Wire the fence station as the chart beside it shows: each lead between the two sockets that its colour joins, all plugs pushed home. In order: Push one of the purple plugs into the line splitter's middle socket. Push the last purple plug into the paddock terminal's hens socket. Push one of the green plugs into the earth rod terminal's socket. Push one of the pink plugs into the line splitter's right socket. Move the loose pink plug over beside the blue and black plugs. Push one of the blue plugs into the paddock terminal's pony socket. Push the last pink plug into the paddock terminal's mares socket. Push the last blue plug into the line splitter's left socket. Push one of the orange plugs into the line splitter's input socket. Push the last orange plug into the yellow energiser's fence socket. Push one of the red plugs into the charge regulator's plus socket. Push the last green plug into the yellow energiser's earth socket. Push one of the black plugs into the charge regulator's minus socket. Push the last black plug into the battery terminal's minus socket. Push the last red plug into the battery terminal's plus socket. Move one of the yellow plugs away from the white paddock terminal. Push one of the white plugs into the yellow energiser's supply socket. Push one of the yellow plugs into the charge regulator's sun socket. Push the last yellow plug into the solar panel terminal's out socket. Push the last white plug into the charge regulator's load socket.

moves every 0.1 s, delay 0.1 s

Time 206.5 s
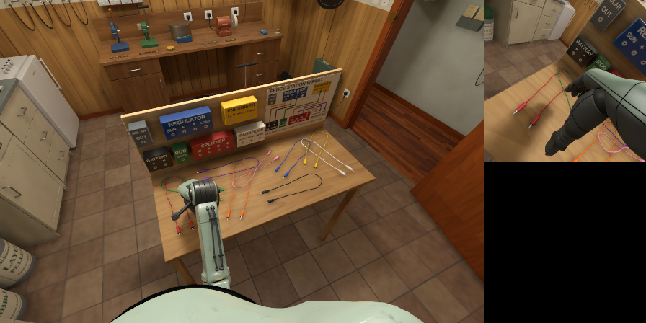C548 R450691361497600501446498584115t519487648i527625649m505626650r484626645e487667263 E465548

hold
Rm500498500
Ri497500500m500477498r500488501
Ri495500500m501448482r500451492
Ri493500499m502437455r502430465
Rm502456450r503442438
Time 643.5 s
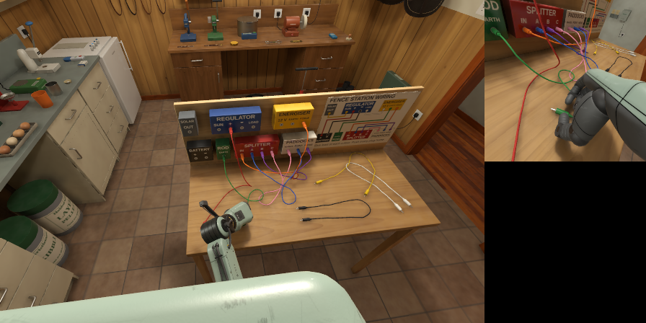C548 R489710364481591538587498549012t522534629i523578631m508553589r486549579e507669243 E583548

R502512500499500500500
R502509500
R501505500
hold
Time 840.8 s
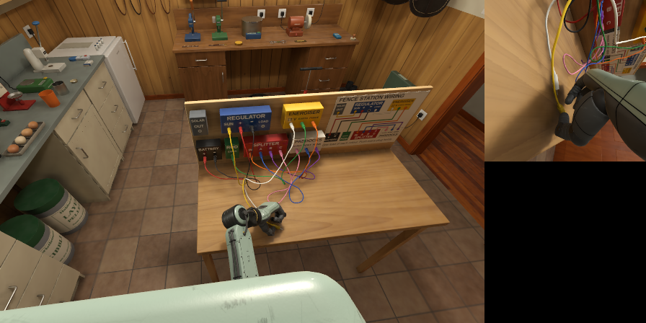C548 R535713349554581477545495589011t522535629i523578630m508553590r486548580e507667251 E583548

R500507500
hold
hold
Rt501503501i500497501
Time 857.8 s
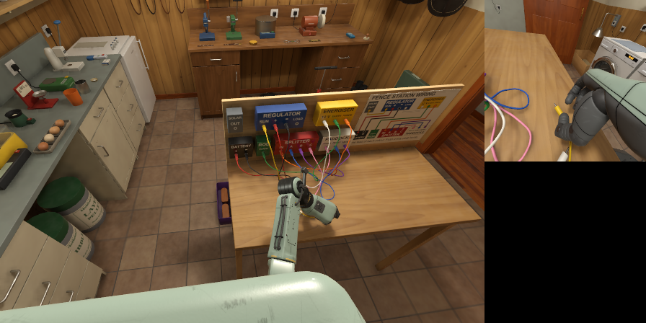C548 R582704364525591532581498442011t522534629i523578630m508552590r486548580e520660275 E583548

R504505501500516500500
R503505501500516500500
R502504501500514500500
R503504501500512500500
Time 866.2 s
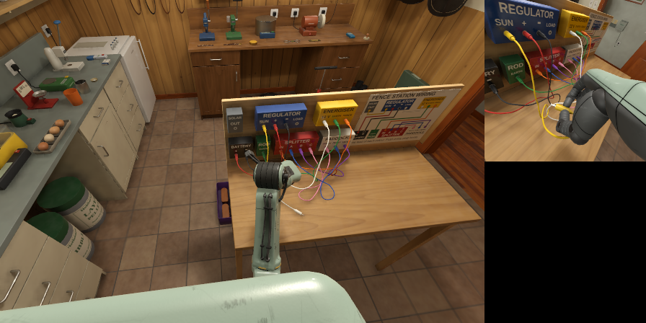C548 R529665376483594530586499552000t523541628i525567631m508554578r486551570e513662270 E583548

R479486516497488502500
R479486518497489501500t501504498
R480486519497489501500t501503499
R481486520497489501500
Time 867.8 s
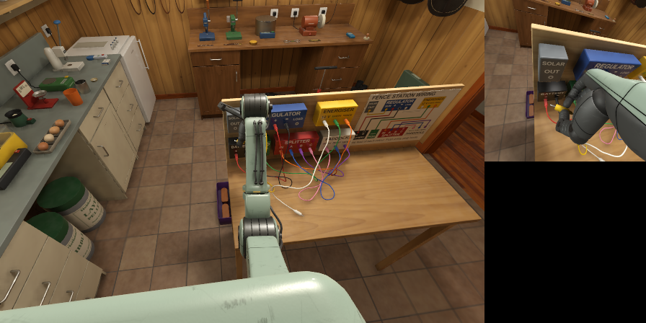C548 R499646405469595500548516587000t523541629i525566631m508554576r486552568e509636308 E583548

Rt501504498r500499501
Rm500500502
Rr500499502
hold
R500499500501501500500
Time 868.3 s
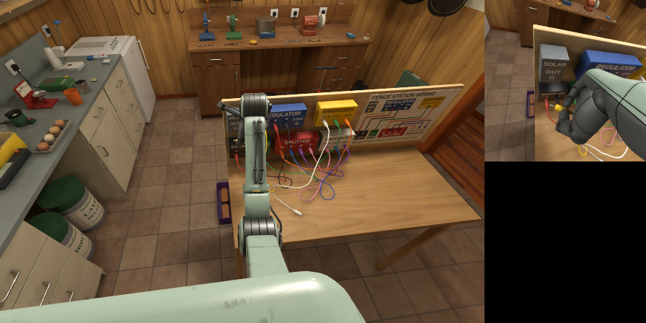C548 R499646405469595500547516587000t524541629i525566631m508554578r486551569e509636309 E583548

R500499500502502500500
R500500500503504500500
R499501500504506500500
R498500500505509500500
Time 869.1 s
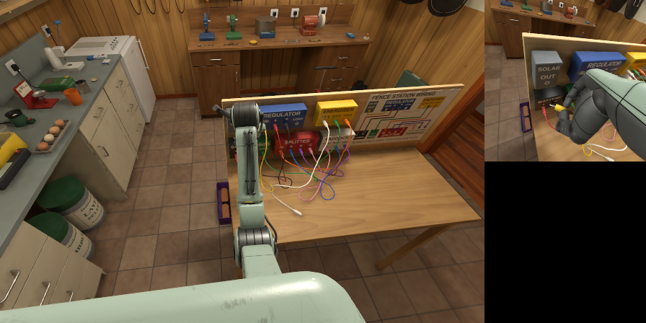C548 R498646407472594517562505578000t524541629i525566631m508554578r486551570e506641303 E583548

R497500502507513499500
R497500503507512499500
R497501503506513498500
R496500503505514498500
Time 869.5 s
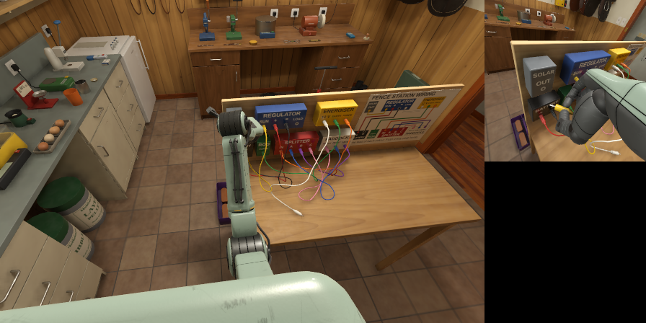C548 R497646409478592532576496565000t524541629i525566631m508554578r486551570e502644300 E583548

R496500503505514498500t500505498r500500499
R496500504504513497500
R496501504503513497500t500504499
R496501504502514497500t501504498
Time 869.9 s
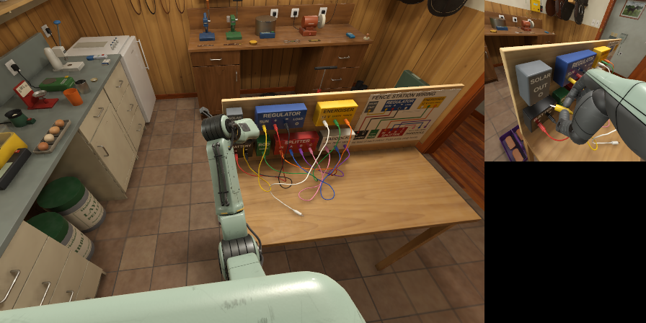C548 R497646412488590542588489547000t523541629i525567631m508554578r486551569e496644299 E583548

R496502503501514497500r500500501
R496503503501514498500
R496504503501514498500t501505497i501495497r500501500
R497503504500512498500t500504498i500496498
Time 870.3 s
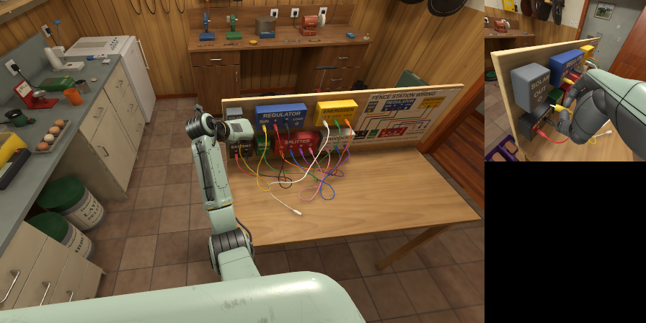C548 R496647414501589546595485527000t524541629i525566631m508554578r486551570e491640302 E583548

R497503505500510498500t501505498i501495498m500500499r500500499
R497502507500508498500i501496498r500500499
R497502509499506499500t501504498
R498501509t500504498m500500501r500500501
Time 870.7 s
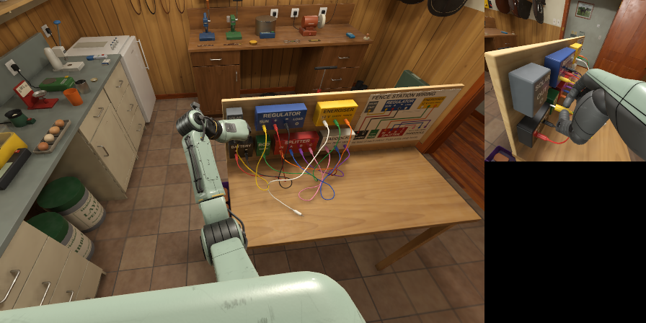C548 R495648417511589545598482511000t524541629i525566631m508554577r486551569e486635306 E583548

R499500508
R500499506
R500499504
hold
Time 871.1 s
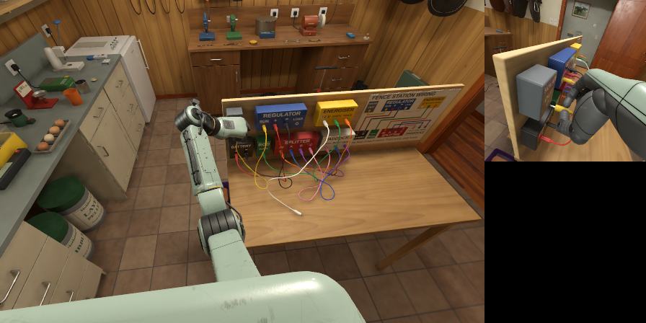C548 R495648420513589544598482509000t523541629i525566631m508554578r486551570e485630310 E583548

hold
hold
hold
R500500500501501500500
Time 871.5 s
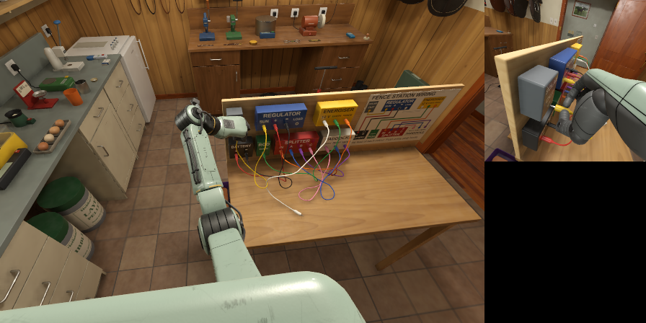C548 R495648421512589544598482509000t523541629i525566631m508554578r486551570e485630310 E583548

R501500500501502500500
hold
R501499501500501500500
hold
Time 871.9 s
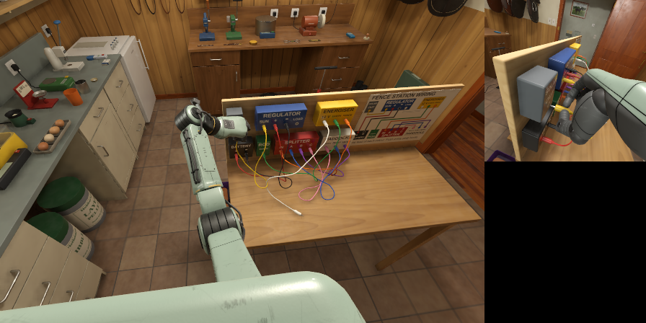C548 R495649421513589544598482507000t523541629i525566631m508554578r486551570e485630310 E583548

R500500501
R500501502
hold
R500500501
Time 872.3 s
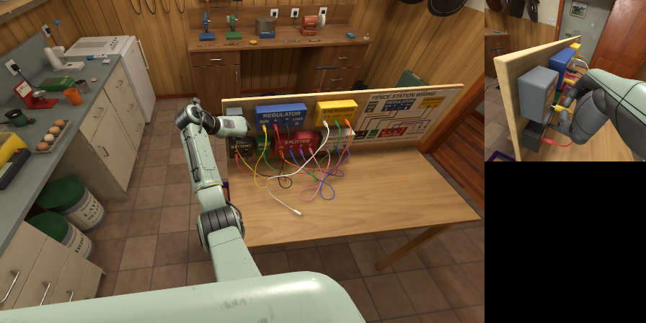C548 R495649422514589544598482506000t523541629i525566631m508554578r486551570e485629311 E583548

R500499501
R500499501
hold
hold
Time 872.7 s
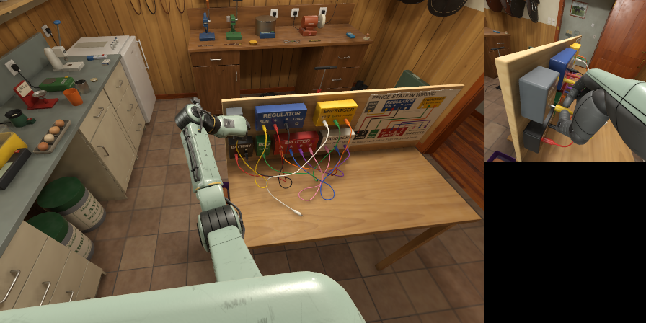C548 R495649422514589544598482506000t523541629i525566631m508554578r486551570e485629311 E583548

Rt501505498
Ri500495497m500500499r500500499
R499500501
Rm500500498r500500498
R500499502
R500500503
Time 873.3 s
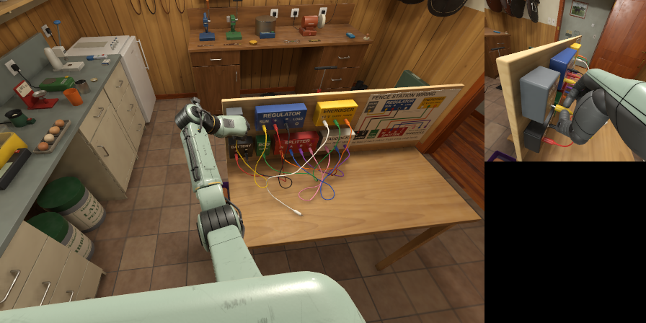C548 R495649423514589544598482506000t523541629i525566631m508554577r486551569e485628311 E583548

R500500503t501506497
Rt501507497i501494497
R500500503t502508497i501493496
R500500503t502509496r500501500
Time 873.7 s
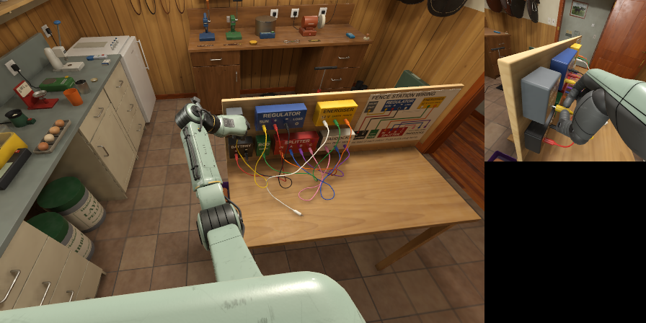C548 R495649423514589544598482506000t523541629i525566631m508554576r486551568e485628312 E583548

Ri502491495
Rt503510495
R500500501
hold
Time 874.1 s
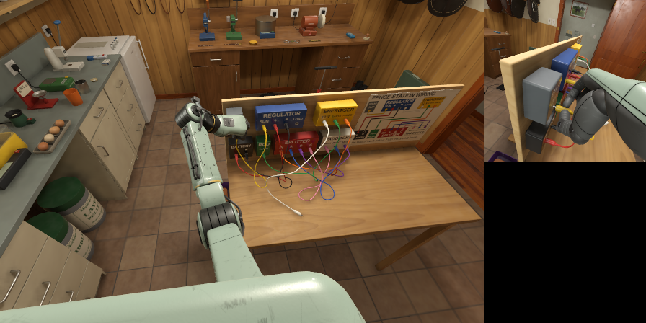C548 R495648424514589544598482506000t523541629i525566631m508554576r486552568e485627312 E583548

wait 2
Rt502509496
Rt501504498i501496498
Rt500499500i500501500
hold
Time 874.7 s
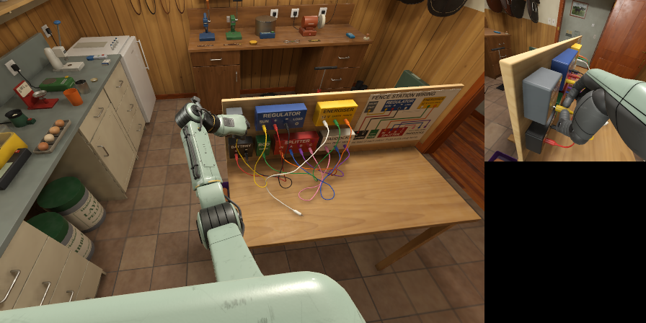C548 R495648424513589544598482506000t523541629i525566631m508554576r486552568e485627312 E583548

Rt500499500
Rt500499500i500501500
Rt500497500i499503500
Rt500493501i499507500m500499502r500499502
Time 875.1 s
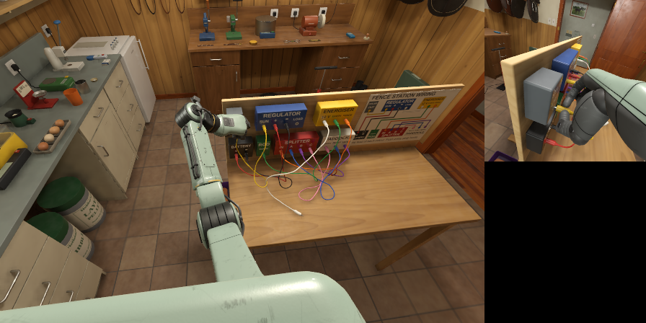C548 R495648424513589544598482506002t523540629i525568631m508554576r486552568e485627312 E583548

Rt500494500i499508499m500499507r500498506
Rt499498500r500499506
Rt500501500m500500507r500499507
Rt500503500m500500507r500499506
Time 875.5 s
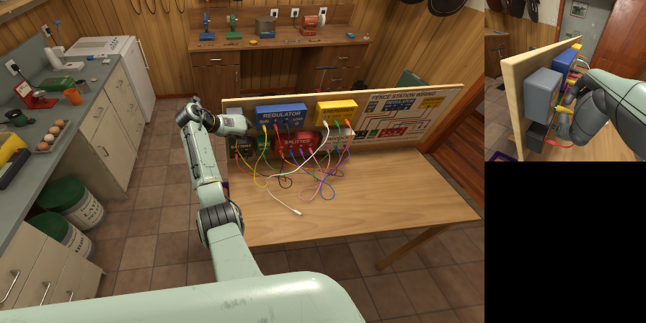C548 R495649424513589544598482506010t522535629i524576630m508553583r486550574e485627312 E583548

Rr500498505
R500501498
R500502495
R500502494501500500500
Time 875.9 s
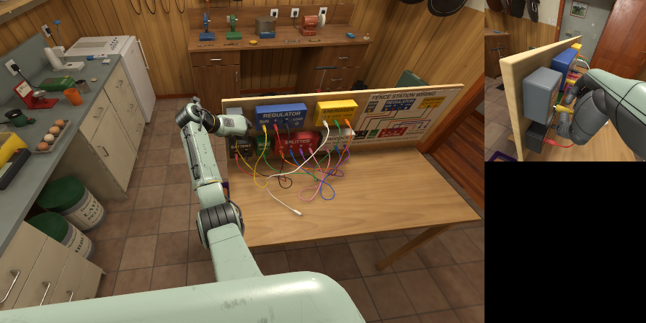C548 R495649423513589544598482506008t523537629i524576630m508552589r486548579e485627312 E583548

R500501494m500500501
R500502494
R500502494
R500501495501499500500
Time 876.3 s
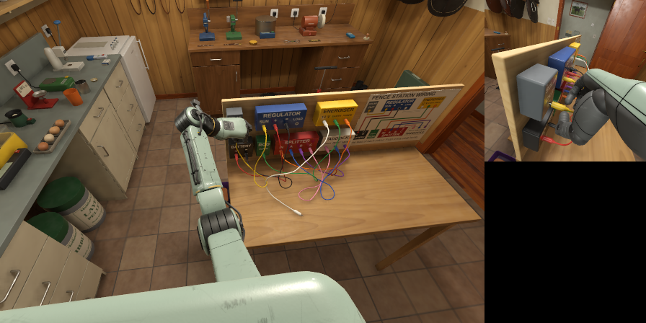C548 R495650421513588545598482506008t523537629i524576630m508552590r486548579e485630310 E583548

R500500498
R501500500500500500500
R501500500
hold
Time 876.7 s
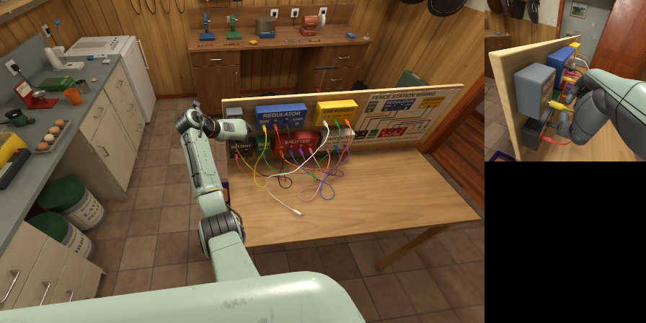C548 R495650420513588546598482507008t523537629i524576630m508552590r486548579e485632309 E583548

Rt500503500i500496500
R501499500i500495500
Rt499503500
Rt500502500i501495500
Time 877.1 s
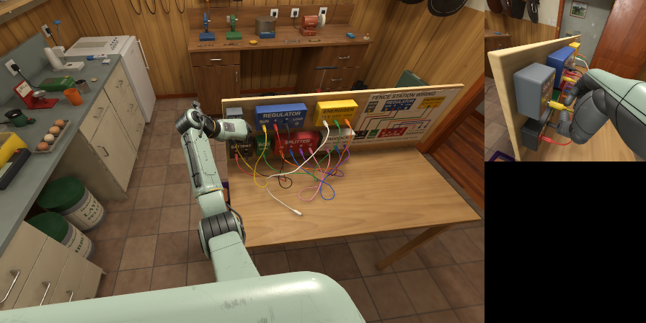C548 R495650420513588546598482507003t523540629i524572630m508552590r486548579e486632309 E583548

Rt500502500i501495500
Rt500503500i500495500
Rt500504500i500495500
Rt500504500i501495500
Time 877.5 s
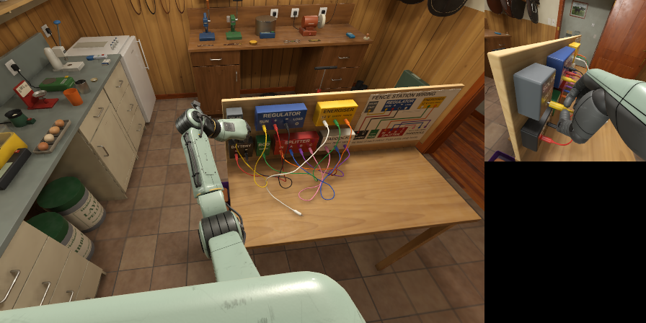C548 R495650420513588546598482507000t522542629i525567631m508552590r486548579e486632309 E583548

Rt500501499i500498499
Rt501505497i501495497m500500497r500500498
Rt501509495i501492495m500499496r500500496
R499499501t501511495i502490495
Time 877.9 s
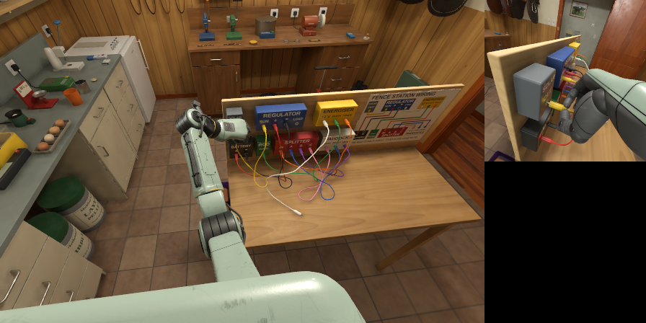C548 R495650420513588546598482507000t522543629i525565630m508552588r486548578e486632309 E583548

R499499502m500500496r500500496
R499499503m500500496r500500497
R498500504t502511494m500500496r500500497
R498500505i502490494m500500496r500501497
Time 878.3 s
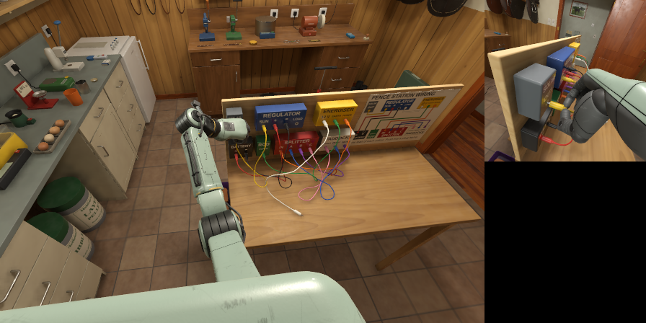C548 R495650421513588546598482506000t522544629i525565631m508552583r487548573e485631309 E583548

R497499506m500500496r500501497
R498499507m500500496r500501497
R498500508
R497500508m500501498r500501498
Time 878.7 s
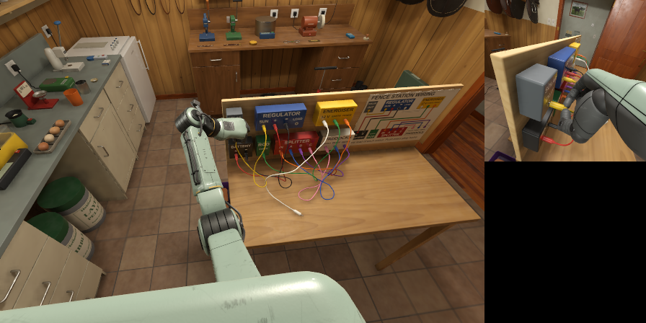C548 R495650422513588546598482506000t521545629i525565630m508552578r486550570e485630310 E583548

R497500508
R497500507
Rm500501499r500502499
hold
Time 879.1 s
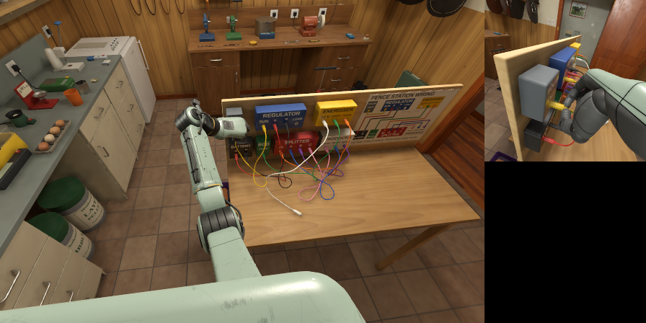C548 R495650423513588546598482506000t521545628i525565630m508553576r486550568e485629312 E583548

hold
R498500505
R499500503
R500500501
R500499500
